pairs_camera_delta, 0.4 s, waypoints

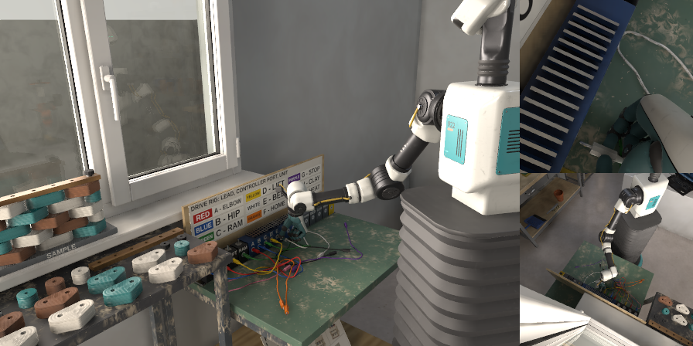R 93 266 1636, -51 86 8, 63 30 72, 0, tips 18 35 106, 19 55 108, 6 45 63, -10 43 56, -22 42 51. Base. Camera 783, -4 -95 -30

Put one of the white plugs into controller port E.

position x=-7 y=-2 z=+6 rotation rx=+0.1 ry=+0.1 rz=+0.1 grip=-1 thumb thumb_x=+3 thumb_y=+23 thumb_z=-16 index index_x=+6 index_y=-23 index_z=-18 middle middle_x=+0 middle_y=+0 middle_z=+0 ring ring_x=+0 ring_y=+0 ring_z=+0 little little_x=+0 little_y=+0 little_z=+0 | base forward=+0 left=+0 turn_left=+0.0
